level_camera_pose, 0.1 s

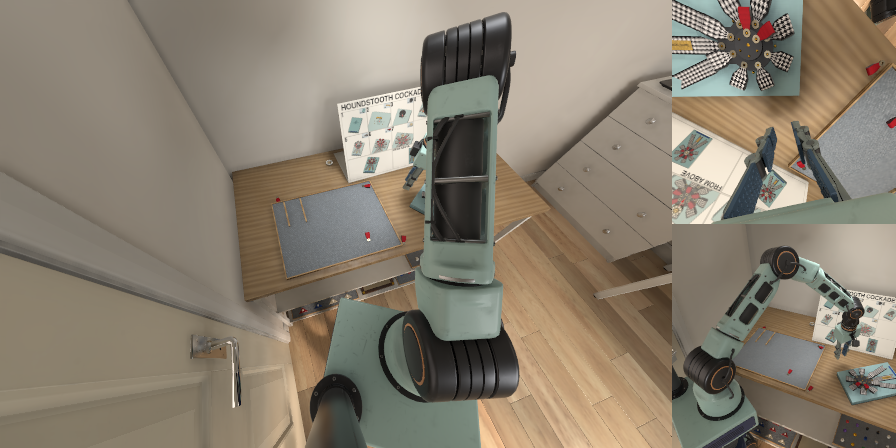R 273 635 569, -11 99 9, -36 5 -93, 29. Base. Camera 731, 0 86 52, 100 0 0
R568659392489599509464505407029 B500500500

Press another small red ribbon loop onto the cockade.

R552659398494600505474503404029
